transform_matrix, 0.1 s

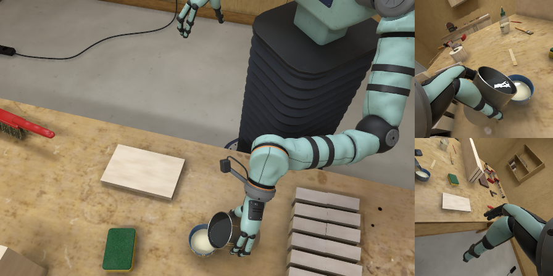R 405 15 312, 0 0 -100, 100 0 0, 81, tips 13 -10 103, 18 89 104, 3 90 105. L 555 411 77, 33 -15 -93, -43 -90 0, 71, tips 12 5 105, 18 -79 106, 3 -79 106. Camera 727 593 806, -28 -49 -82, -87 50 0
right matrix: 0.000 1.000 -0.002 0.405 1.000 0.000 -0.002 0.015 -0.002 -0.002 -1.000 0.312; gripper: 0.081; thumb: 0.013 -0.010 0.103; index: 0.018 0.089 0.104; middle: 0.003 0.090 0.105
left matrix: 0.843 -0.426 0.329 0.555 -0.397 -0.905 -0.154 0.411 0.363 0.000 -0.932 0.077; gripper: 0.071; thumb: 0.012 0.005 0.105; index: 0.018 -0.079 0.106; middle: 0.003 -0.079 0.106

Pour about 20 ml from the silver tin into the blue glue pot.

right matrix: 0.000 1.000 -0.001 0.405 1.000 0.000 -0.001 0.015 -0.001 -0.001 -1.000 0.312
left matrix: 0.843 -0.426 0.328 0.555 -0.397 -0.905 -0.154 0.411 0.363 -0.001 -0.932 0.077; gripper: 0.056; thumb: 0.013 -0.019 0.107; index: 0.017 -0.059 0.107; middle: 0.004 -0.068 0.105
